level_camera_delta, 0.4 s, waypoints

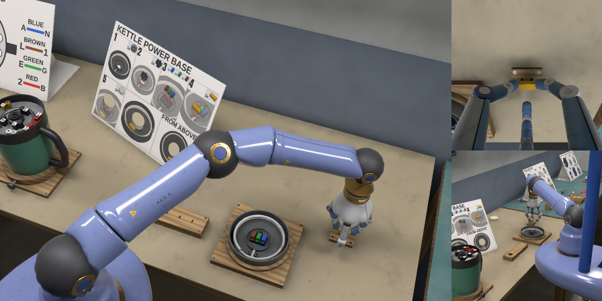R 302 1073 703, 0 100 0, 62 0 -78, 38, tips 0 -24 147, 22 12 147, -28 17 147. Base. Camera 1117, 1 74 67, 100 -1 0

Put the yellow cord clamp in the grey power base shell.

R477464493500500500485t500504498i496494498m500500500
